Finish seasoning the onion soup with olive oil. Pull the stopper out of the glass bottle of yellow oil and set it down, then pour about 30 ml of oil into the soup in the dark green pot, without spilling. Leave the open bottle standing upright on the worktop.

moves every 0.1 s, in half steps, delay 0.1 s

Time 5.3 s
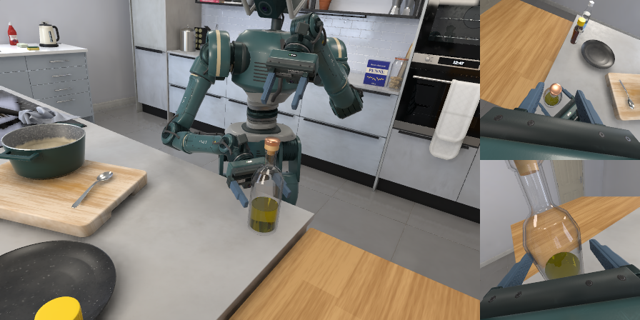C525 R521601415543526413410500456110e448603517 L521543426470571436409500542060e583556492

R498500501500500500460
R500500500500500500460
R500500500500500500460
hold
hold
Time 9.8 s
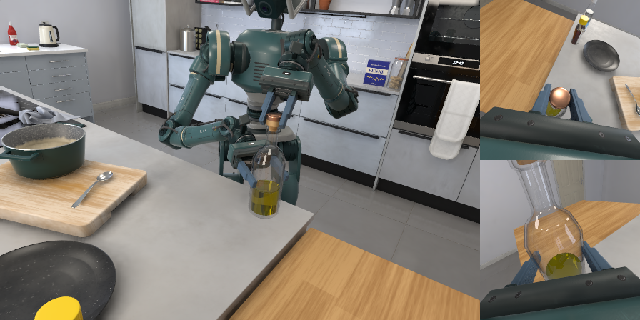C525 R521588415543526414410500456078e446599512 L517550416470571436409500542034e579554492

L499468503
L500474500
hold
hold
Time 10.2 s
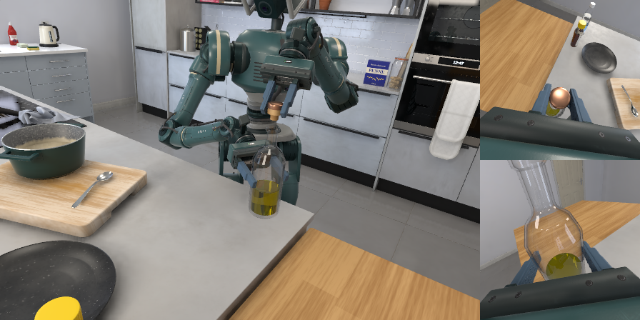C525 R521588415543526414410500456078e447599512 L517544416470571436409500542034e578551492

L499500503
hold
R492496502499502498500 L505500506
R479492502499506494500 L515500512500498500500
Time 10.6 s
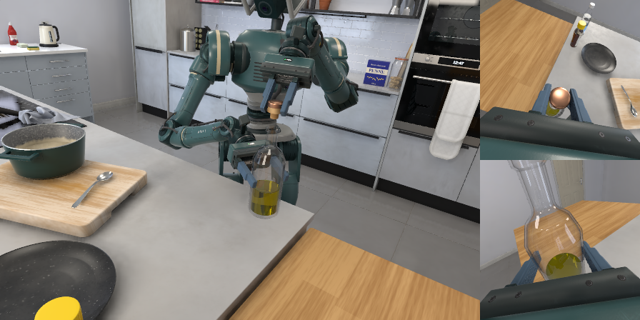C525 R521588415543526414410501456078e446599512 L517545416470571436409500542034e578551492

R459488503498510488500 L534502525500496500500
R438484507497514481500e478508536 L553508542500492500500
R421482509497520477500e477512546 L564526550500490500500
R410478509496522475500 L563550551500492500500
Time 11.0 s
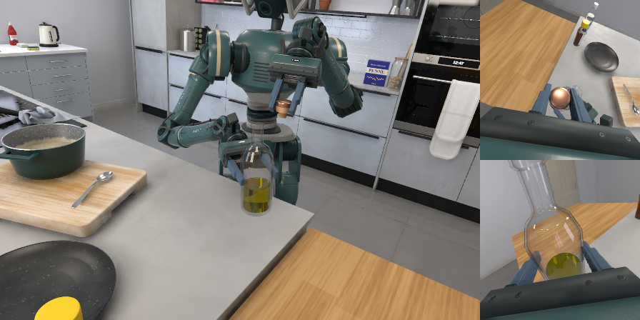C525 R510586416538521410407510464078e442601520 L526546423473570434408500539034e587560493

R404478507495524473500 L551574541502494499500
R403478508496524471500 L531592525502496499500
R403480508496524471500 L515604512
R401480509497524472500 L508606507
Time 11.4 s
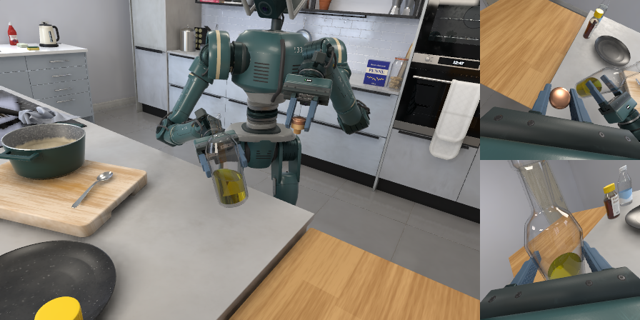C525 R490582418525512404407529480078e440604532 L535563430475571434406500535034e595576500

R402480511497524472500 L507606505
R404478510496524471500 L505604506
R404480510496526471500 L505604506
R402480511496526471500 L505604506
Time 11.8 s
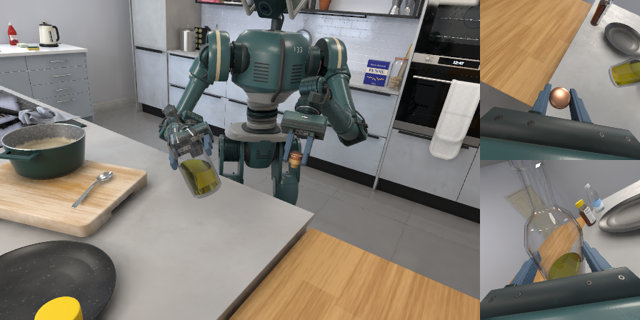C525 R468578420509506401412548495078e442607540 L536586431475571434406500535034e599588510

R402482511496524471500e510506520 L505606506e517538541
R402482511496524471500 L505602504e516532539
R402482511497524472500 L505588504e509528534
R403482512497524472500 L505570504e504522525
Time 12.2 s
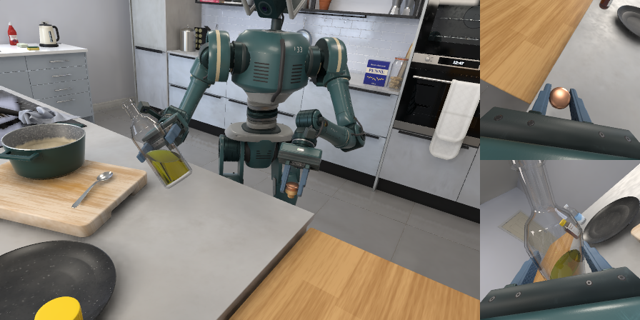C525 R446574422492504400425565509078e444608543 L537608432475571434406500535034e602595518

R403482512496524471500 L502550504e502514517
R401480513494524471500 L501534502
R403480512494524471500 L500518500
R403484512497524472500 L500506500
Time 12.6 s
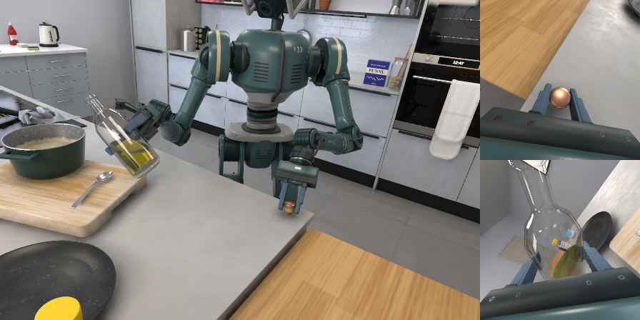C525 R425571425475505403443580519078e446609540 L537618432475571434406500535034e602597521

R406486515496522471500 L500504500500500500526
R410486518493520470500
R421490521490516472500e496496488
R438494523487512475500e495498503
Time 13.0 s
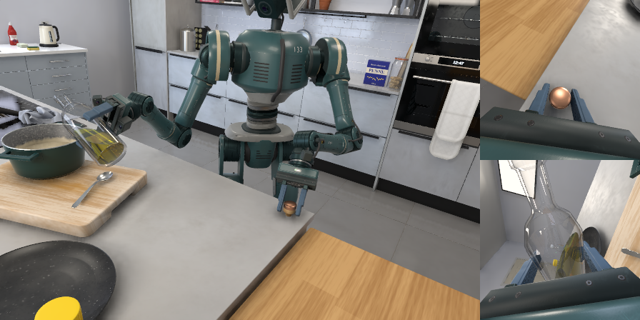C525 R405568428461509408465591523078e446608536 L537619432475571434406500535049e602598521

R450500526486506478500e498502510 L501494506
R459502526485504481500e500502513 L503486510
R462502527485502481500e500502518 L507470519
R466504526484502479500e499502521 L513452529
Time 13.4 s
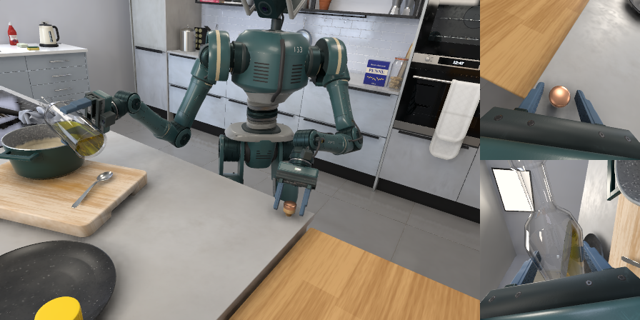C525 R394569433458506409482597515078e445608539 L538617433475571434406500535060e603598521

R472502524485500483500e499502519 L516438539
R481502519489500488500e498502514 L517428545
R488500511494500492500 L520420546
L518418547
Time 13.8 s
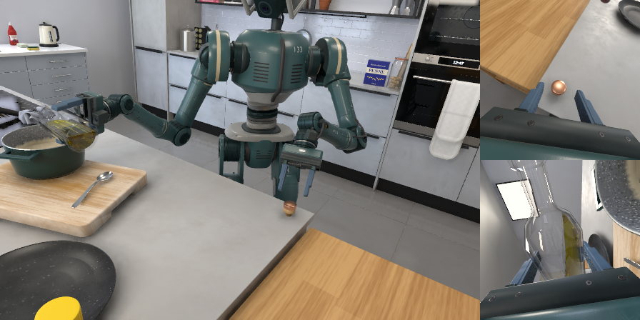C525 R388570438459503409494600506078e444608542 L542601443475571434406500535060e608596521

L516422544
L516430539
L514444531
R501496502 L508462520
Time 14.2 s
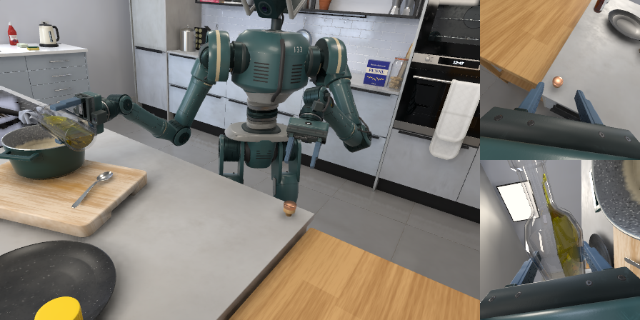C525 R388570438459503409494600506078e444608542 L545587451475571434406500535060e609594519

L504480512
L503492505
hold
hold
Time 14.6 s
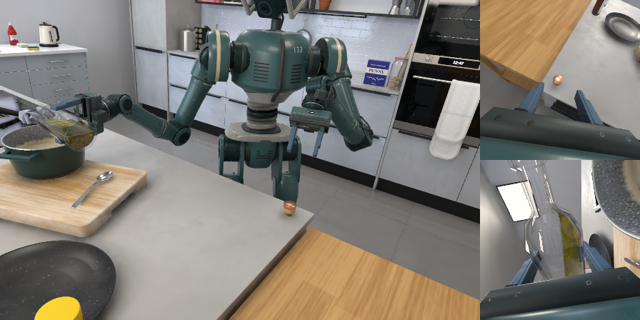C525 R388570438459503409494600506078e444608542 L545583453475571434406500535060e609593518

L500500500
hold
hold
R503496501
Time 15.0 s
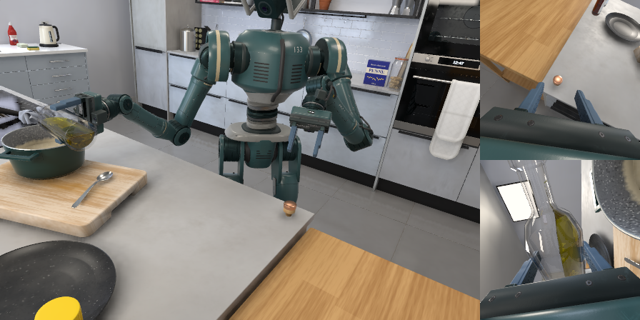C525 R388570438459503409494600506078e444608542 L545583453475571434406500535060e609593518

hold
hold
hold
hold
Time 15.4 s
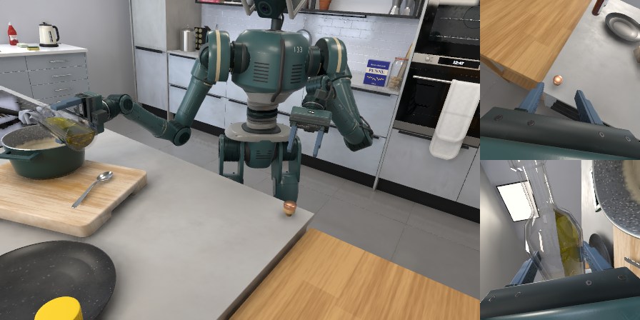C525 R388570438459503409494600506078e444608542 L545583453475571434406500535060e609593518

hold
hold
hold
hold
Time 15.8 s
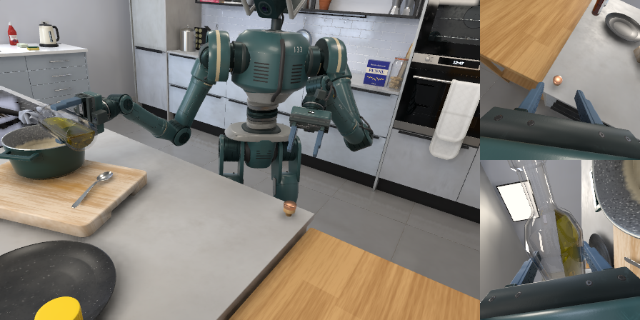C525 R388570438459503409494600506078e444608542 L545583453475571434406500535060e609593518

hold
hold
hold
R501496502497500499500
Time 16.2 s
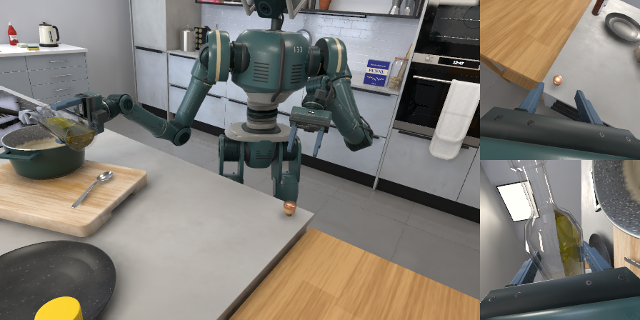C525 R388570438459503409494600506078e444608542 L545583453475571434406500535060e609593518

hold
R500498500496500497500
R502498499495500496500
R503496501495500494500
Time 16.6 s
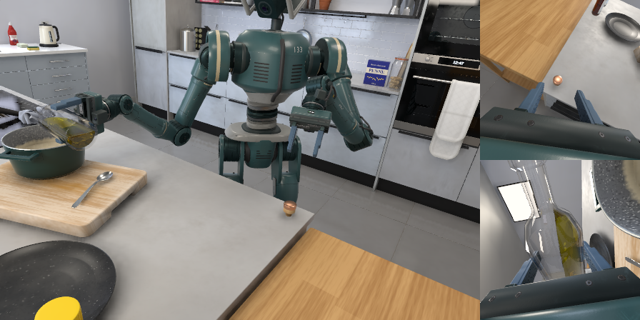C525 R388570438459502409495600504078e445609542 L545583453475571434406500535060e609593518

R501494502495500494500
R500494500495500494500
R500496500495500496500
R501496502495500496500
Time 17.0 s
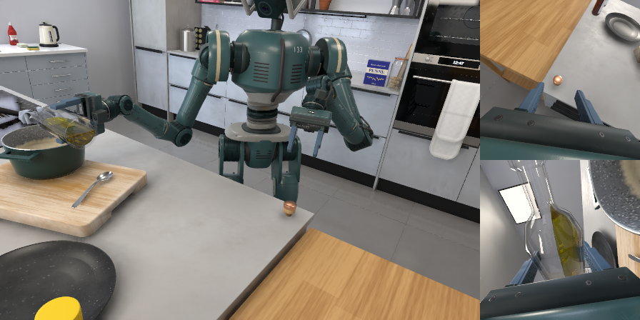C525 R388570438459501409500600501078e446609541 L545583453475571434406500535060e609593518

R501494502
hold
hold
hold
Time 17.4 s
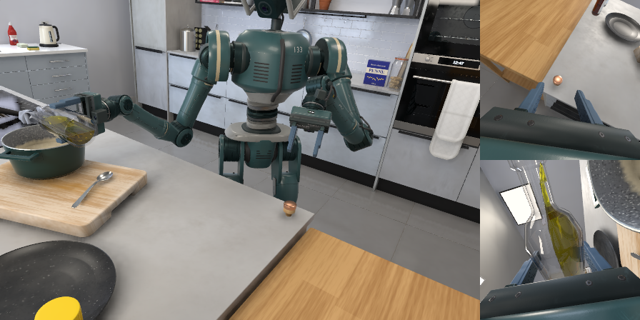C525 R388570438459500409501600499078e446609541 L545583453475571434406500535060e609593518

hold
hold
hold
hold
